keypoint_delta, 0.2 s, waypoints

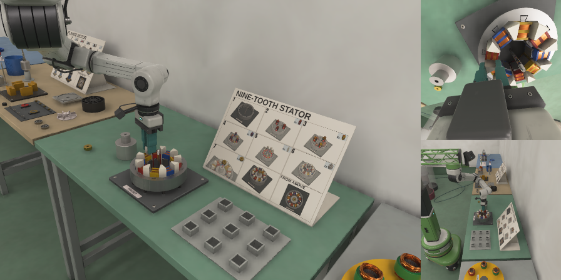R -172 517 929, 0 100 0, 61 0 -80, 22. Base. Camera 616, 2 46 89, 100 -5 0

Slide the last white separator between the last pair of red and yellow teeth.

R500507500513501483487501518 B500500500
